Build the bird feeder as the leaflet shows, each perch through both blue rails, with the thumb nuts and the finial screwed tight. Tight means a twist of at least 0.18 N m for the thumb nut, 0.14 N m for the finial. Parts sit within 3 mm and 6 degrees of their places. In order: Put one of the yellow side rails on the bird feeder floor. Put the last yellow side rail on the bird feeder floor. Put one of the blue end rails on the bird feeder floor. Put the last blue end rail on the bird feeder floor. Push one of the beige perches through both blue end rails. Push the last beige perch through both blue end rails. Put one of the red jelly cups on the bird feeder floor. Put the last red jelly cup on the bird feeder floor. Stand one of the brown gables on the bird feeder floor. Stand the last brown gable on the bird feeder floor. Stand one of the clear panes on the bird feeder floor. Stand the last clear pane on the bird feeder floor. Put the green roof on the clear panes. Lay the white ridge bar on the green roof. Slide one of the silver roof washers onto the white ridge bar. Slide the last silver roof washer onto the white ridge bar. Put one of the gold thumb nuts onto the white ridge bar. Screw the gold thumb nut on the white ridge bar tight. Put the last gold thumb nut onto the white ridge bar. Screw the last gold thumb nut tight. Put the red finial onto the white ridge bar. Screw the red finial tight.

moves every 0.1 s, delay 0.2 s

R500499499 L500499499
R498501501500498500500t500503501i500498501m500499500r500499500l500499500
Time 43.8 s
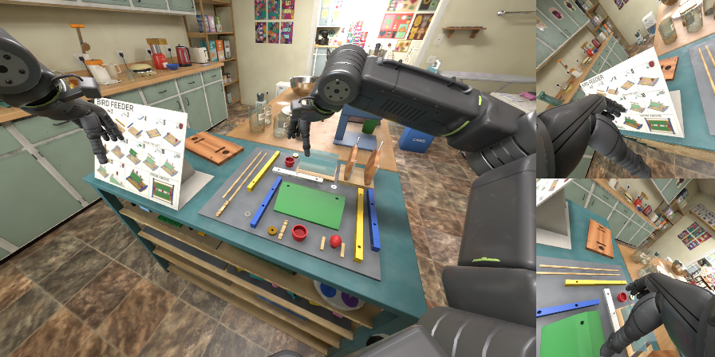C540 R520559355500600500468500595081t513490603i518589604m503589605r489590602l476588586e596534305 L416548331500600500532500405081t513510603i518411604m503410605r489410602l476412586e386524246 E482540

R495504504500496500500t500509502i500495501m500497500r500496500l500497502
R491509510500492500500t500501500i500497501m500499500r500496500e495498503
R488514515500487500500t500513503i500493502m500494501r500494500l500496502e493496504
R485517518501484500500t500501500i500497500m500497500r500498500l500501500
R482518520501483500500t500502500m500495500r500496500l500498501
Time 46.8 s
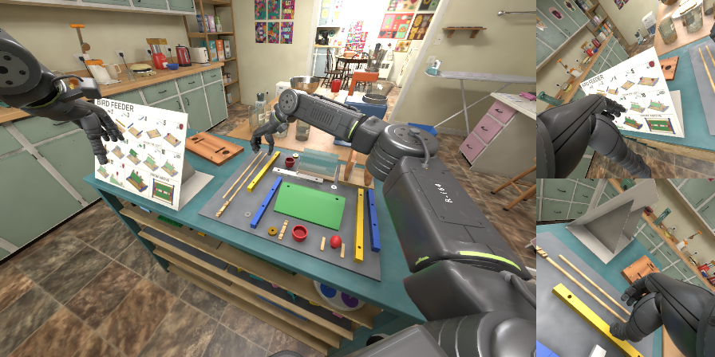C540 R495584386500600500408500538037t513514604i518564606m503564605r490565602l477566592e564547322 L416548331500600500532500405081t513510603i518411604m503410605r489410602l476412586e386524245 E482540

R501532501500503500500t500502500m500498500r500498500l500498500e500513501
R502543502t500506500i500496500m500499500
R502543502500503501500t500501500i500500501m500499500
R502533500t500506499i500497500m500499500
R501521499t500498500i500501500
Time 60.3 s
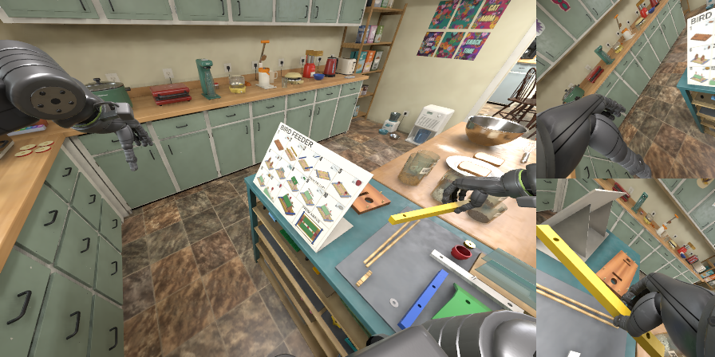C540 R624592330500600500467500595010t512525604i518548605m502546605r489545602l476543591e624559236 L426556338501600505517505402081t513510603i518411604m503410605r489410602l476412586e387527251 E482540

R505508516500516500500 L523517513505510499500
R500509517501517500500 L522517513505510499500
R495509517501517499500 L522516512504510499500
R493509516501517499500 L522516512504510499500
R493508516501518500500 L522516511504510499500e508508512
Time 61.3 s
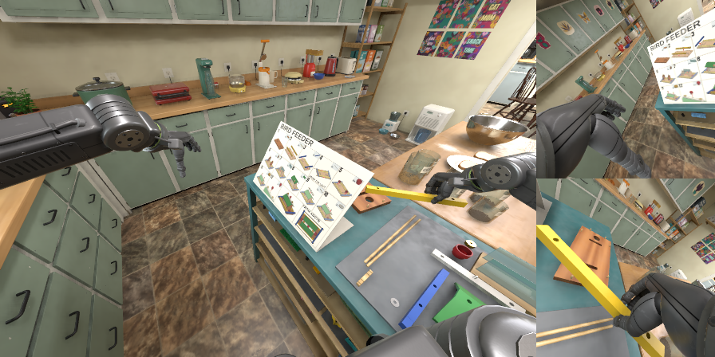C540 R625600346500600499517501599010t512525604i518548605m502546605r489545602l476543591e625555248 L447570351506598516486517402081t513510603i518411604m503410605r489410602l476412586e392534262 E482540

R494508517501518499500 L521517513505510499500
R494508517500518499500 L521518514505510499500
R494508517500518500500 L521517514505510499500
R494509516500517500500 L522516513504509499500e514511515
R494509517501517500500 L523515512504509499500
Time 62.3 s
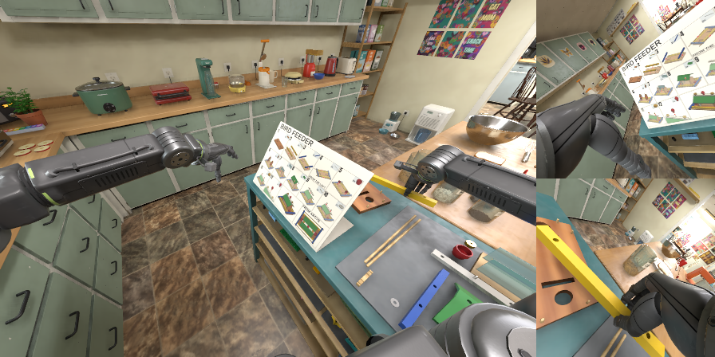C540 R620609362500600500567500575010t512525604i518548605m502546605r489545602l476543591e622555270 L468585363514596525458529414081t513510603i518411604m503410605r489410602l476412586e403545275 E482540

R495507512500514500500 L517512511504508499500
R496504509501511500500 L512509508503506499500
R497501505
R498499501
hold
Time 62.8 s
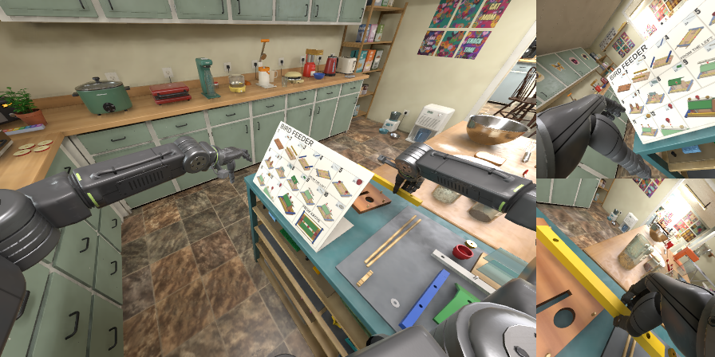C540 R618613368500600500582501557010t512524604i518548605m502546605r489544602l476543591e617556281 L477592369519594528447534422081t513510603i518411604m503410605r489410602l476412586e410552280 E482540

hold
hold
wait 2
L499499497
hold
hold
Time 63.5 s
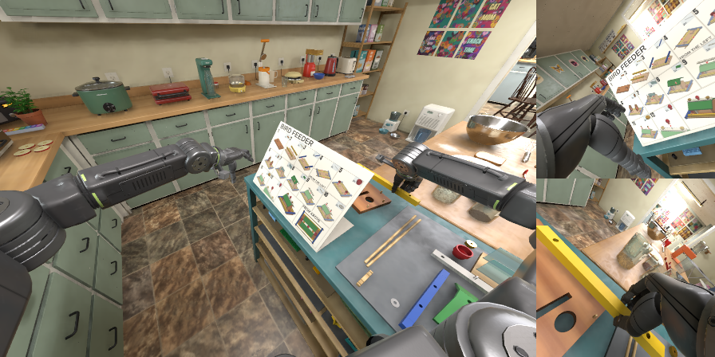C540 R618613369500600500583500555010t512524604i518548605m502546605r489544602l476543591e617556282 L477592370520594528447534423081t513510603i518411604m503410605r489410602l476412586e410553280 E482540

hold
B501500500
B507498500
B519496500
B531493500
B540491500
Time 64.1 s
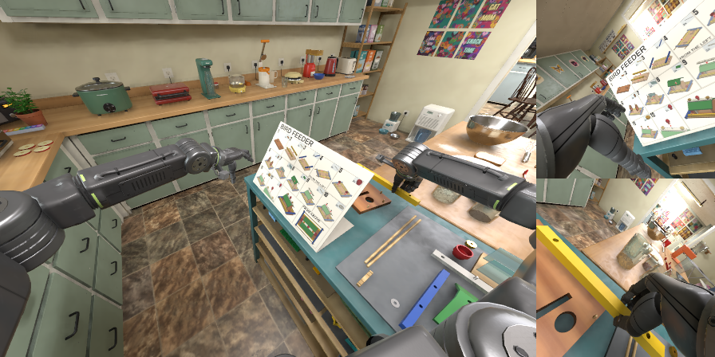C540 R618613369500600500583500555010t512524604i518548605m502546605r489544602l476543591e617556283 L477592370519594529447535423081t513510603i518411604m503410605r489410602l476412586e410553281 E482540

B544490500
B543491500
B537492500
B527495500
B514497500
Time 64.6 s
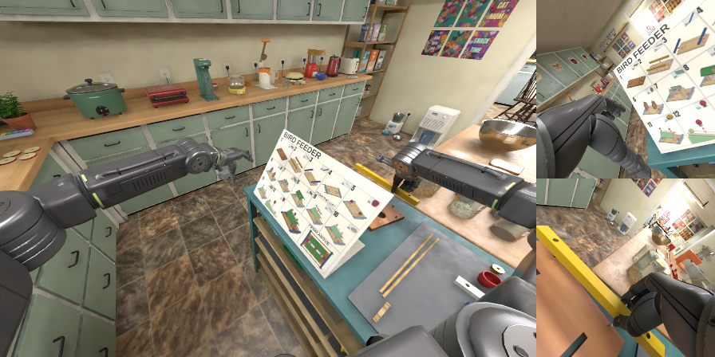C540 R618614369500600500583500555010t512524604i518548605m502546605r489544602l476543591e617556281 L477593369520594528447534422081t513510603i518411604m503410605r489410602l476412586e410553279 E482540

hold
hold
hold
hold
hold
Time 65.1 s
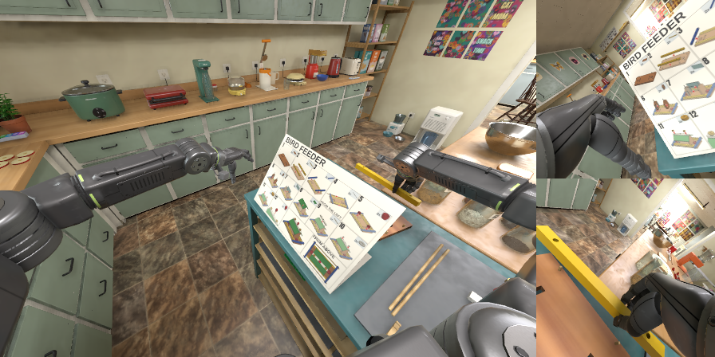C540 R618613368500600500583500555010t512524604i518548605m502546605r489544602l476543591e617556281 L477592369519594529447535423081t513510603i518411604m503410605r489410602l476412586e410552280 E482540

hold
hold
hold
hold
hold
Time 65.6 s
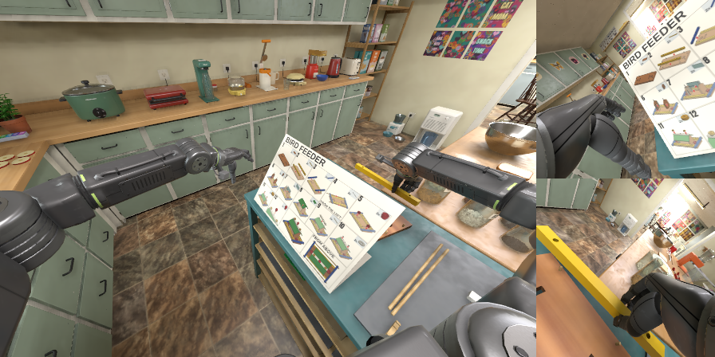C540 R618613369500600500583500555010t512524604i518548605m502546605r489544602l476543591e617556282 L477592369520594528447534423081t513510603i518411604m503410605r489410602l476412586e410552280 E482540

hold
R500502499
R500505498501501500500
R501511497502502501500
R501516496502503501500
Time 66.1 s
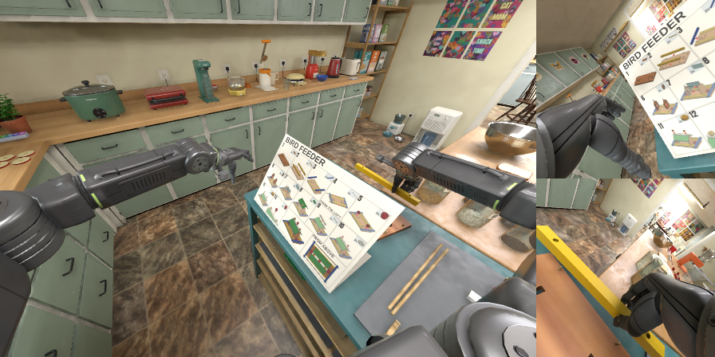C540 R618613369500600500583500555010t512524604i518548605m502546605r489544602l476543591e617556282 L477592369520594528447534423081t513510603i518411604m503410605r489410602l476412586e410553280 E482540

R502518496502503501500
R502518496502503501500
R502519496503503501500
R502518496503503501500
R502515496502503500500
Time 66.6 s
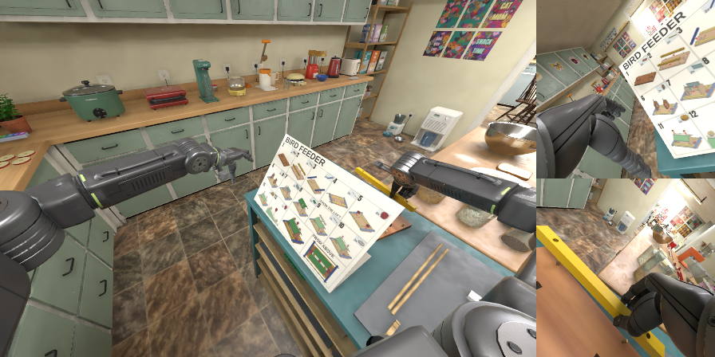C540 R619620368499600503585500552010t512524604i518548605m502546605r489544602l476543591e617557282 L477592369519594528447534423081t513510603i518411604m503410605r489410602l476412586e410553280 E482540

R501510496501502500500t502533484i499482491m502487493
R500505497
hold
Ri501483493m504486492
hold
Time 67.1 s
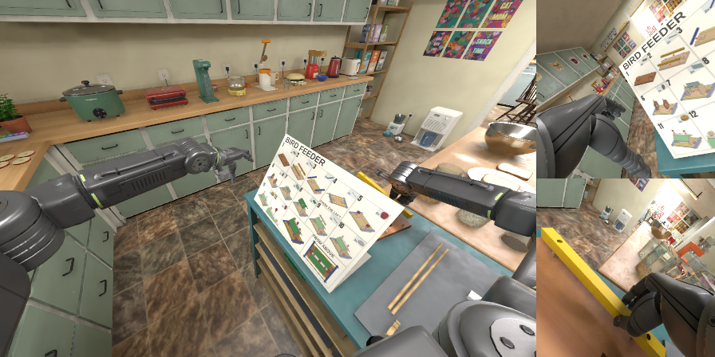C540 R619627367498600505587499549010t512525604i515548605m501545605r489544601l477543591e617558282 L477592369519594528447534423081t513510603i518411604m503410605r489410602l476412586e410553280 E482540

hold
Ri499481491m502487493r500498499
hold
R498498499m501489494
Rm497494497r501497499l502499500
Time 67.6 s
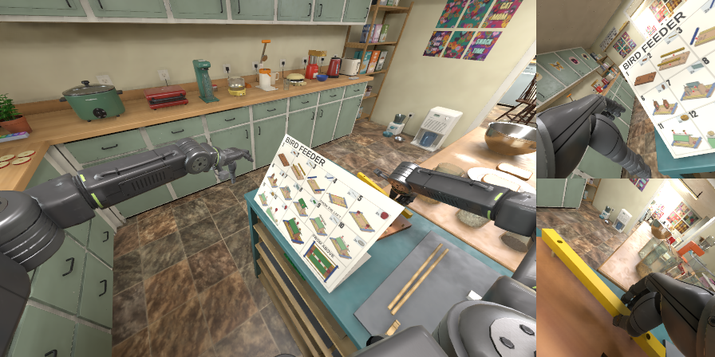C540 R619627367498600505587499549010t513524604i518548605m503546605r489544601l477543591e617558282 L477592369519594528447534423081t513510603i518411604m503410605r489410602l476412586e410553280 E482540

Rm497495498
Ri497482491m498493497
Rm499490495r501496498
hold
hold
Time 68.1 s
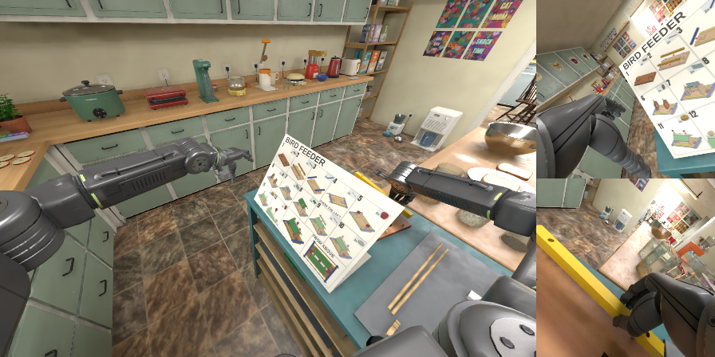C540 R619627367498600505587499549010t513524604i519547605m505546606r489545602l477543592e617558282 L477592369519594528447534423081t513510603i518411604m503410605r489410602l476412586e410553280 E482540

R501501499501502501500i499483491m501488493l500499499
R502502499501504502500
R502502499
Rm504486492r500498499l499500500
hold
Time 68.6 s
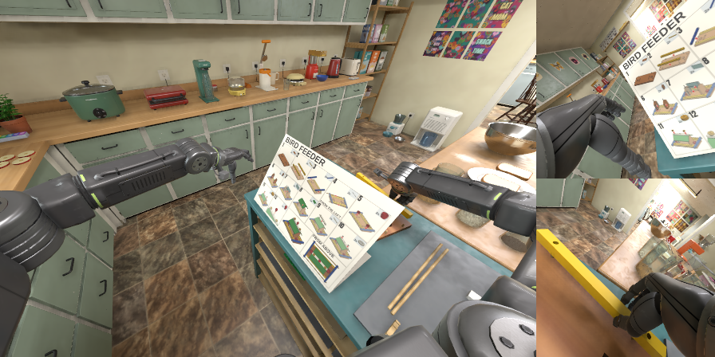C540 R620627367497600506588500547010t512524604i518547605m501545605r489544601l478542591e616558283 L477592369519594528447534423081t513510603i518411604m503410605r489410602l476412586e410553280 E482540

hold
R501500499500498501500t501532486i498483492m502489494
R502500499501496502500t501529488i498485493m502490495
R502500499t501527489i498486494m502491495l501500500
Rt501526491i498487495m502491496r501498500
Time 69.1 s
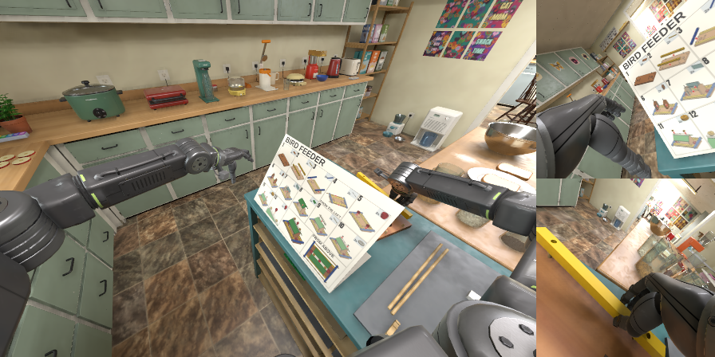C540 R620628367496600506589501546010t513524604i519547605m502545605r489544601l477543591e616558283 L477592369519594528447534423081t513510603i518411604m503410605r489410602l476412586e410553280 E482540

Rt500524491i501490496m500493496r501499500
Rt500523492m500493497
Ri501490496r500498499
Rt500522493
Rt500521493
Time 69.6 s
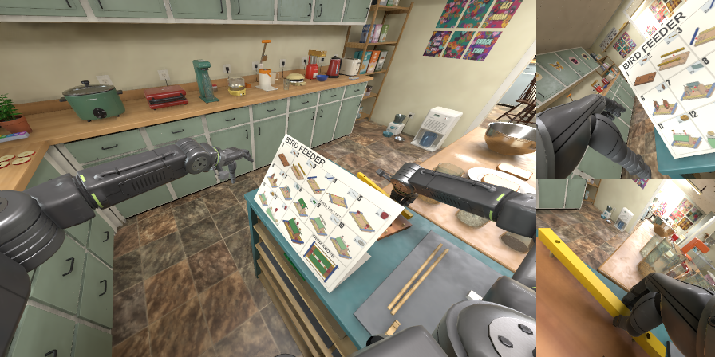C540 R620628368494600507587502549010t513524604i516548605m504546606r490545602l477543591e617558282 L477592369519594528447534423081t513510603i518411604m503410605r489410602l476412586e410553280 E482540

hold
hold
R497498499501498499500
R495497499501497498500
hold
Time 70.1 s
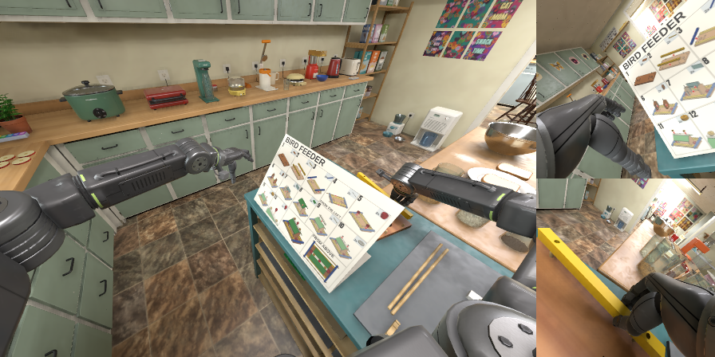C540 R620628368494600507587502549011t513524605i517548605m504546606r489544602l478543591e617558282 L477592369519594528447534423081t513510603i518411604m503410605r489410602l476412586e410553280 E482540

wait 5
R499499499
R499500499
R500501499
R500502498
hold
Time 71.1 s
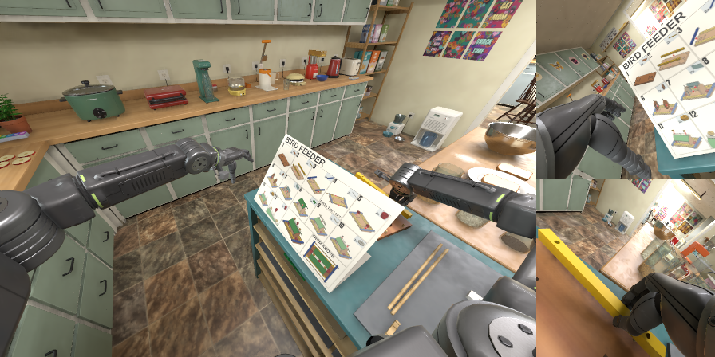C540 R619628368496600507586500551011t513524605i517548605m504546606r489544602l478543591e617558282 L477592369519594528447534423081t513510603i518411604m503410605r489410602l476412586e410553280 E482540

R499501498
R499501499501500499500
R499501499
R499501499
R499501498500500500500
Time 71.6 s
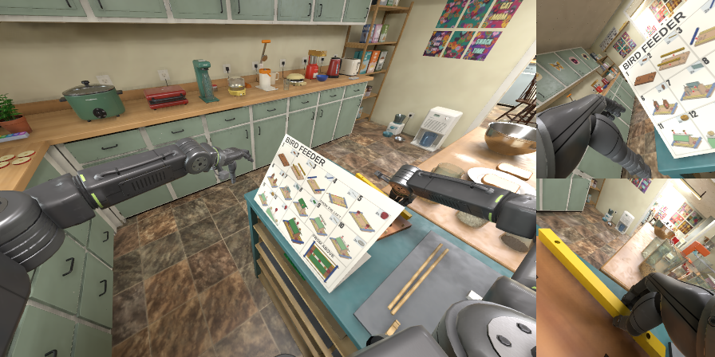C540 R620629368496600507586500551011t513524605i517548605m504546606r489544602l478543591e617558282 L477592369519594528447534423081t513510603i518411604m503410605r489410602l476412586e410553280 E482540

hold
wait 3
R499499499
hold
R499501499
R499502499
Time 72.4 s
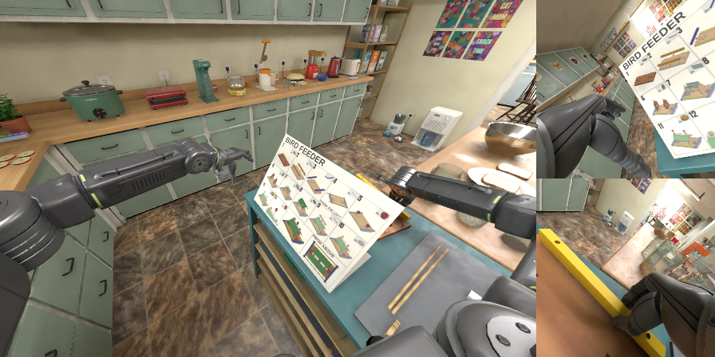C540 R620630367497600507586499551011t513524605i517548605m504546606r489544602l478543591e617559282 L477592369519594528447534423081t513510603i518411604m503410605r489410602l476412586e410553280 E482540

R499503499t499521492
R499503499
R499503498
R499502498
hold
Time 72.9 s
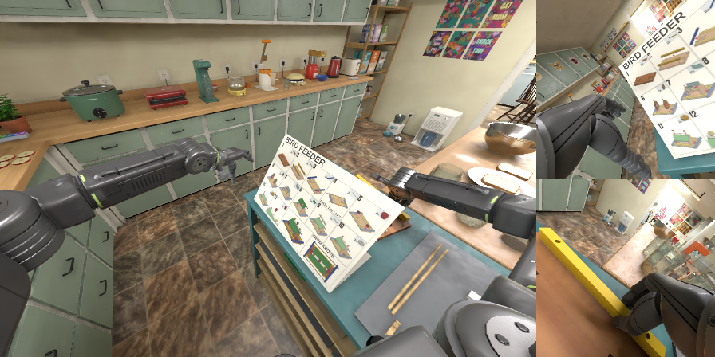C540 R619632368497600508586499551011t513524605i517548605m504546606r489544602l478543591e616559283 L477592369519594528447534423081t513510603i518411604m503410605r489410602l476412586e410553280 E482540

hold
R499501499
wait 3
R499502498
R499503498
R499502498
R500500499
R500499499
R500497499
R500496498
hold
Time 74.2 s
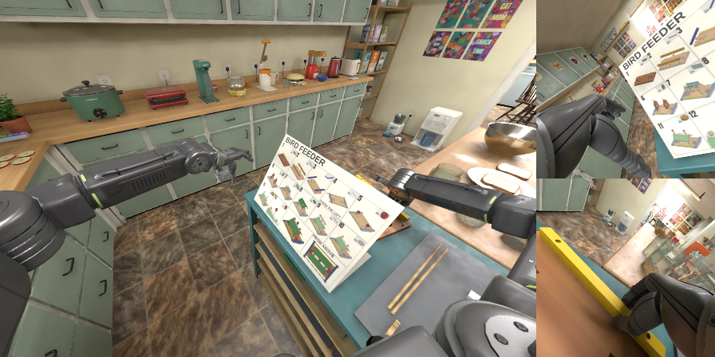C540 R619632368497600508586499551011t513524604i517548605m504546606r489545602l478543591e616559283 L477592369519594528447534423081t513510603i518411604m503410605r489410602l476412586e410553280 E482540

R500497498t498521493r500499500l501500500
hold
hold
Rr500498499l499500500
hold
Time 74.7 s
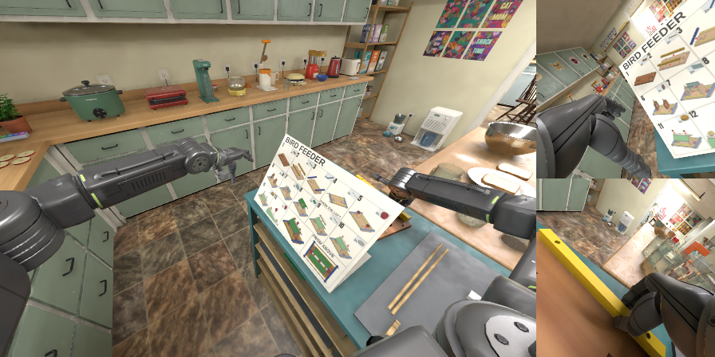C540 R620631367497600508586499551011t513524604i517548605m504547606r489545602l478543591e617559282 L477592369519594528447534423081t513510603i518411604m503410605r489410602l476412586e410553280 E482540

hold
Rt500527489i500487494m500491495r501497499
R499500499t500528488i500486494m500490495
R499501499t500529488l500499500
R499503499
R500503499
R500503499l502500500
